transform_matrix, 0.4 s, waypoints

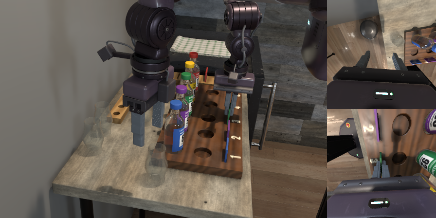R 309 -20 920, 0 0 -100, 100 1 0, 3. L 473 353 1056, 0 0 -100, -27 -96 0, 66. Base. Camera 351 894 1414, 15 -86 -49, -98 -19 4
right matrix: -0.006 1.000 -0.001 0.309 1.000 0.006 0.000 -0.020 0.000 -0.001 -1.000 0.920; gripper: 0.003
left matrix: 0.964 -0.267 0.001 0.473 -0.267 -0.964 -0.003 0.353 0.002 0.002 -1.000 1.056; gripper: 0.066
base: 0.000 0.000 0.000

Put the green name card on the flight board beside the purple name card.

right matrix: -0.007 1.000 0.001 0.309 1.000 0.007 0.002 -0.020 0.002 0.001 -1.000 0.914; gripper: 0.000
left matrix: 0.964 -0.267 0.002 0.473 -0.267 -0.964 -0.003 0.353 0.003 0.002 -1.000 1.056
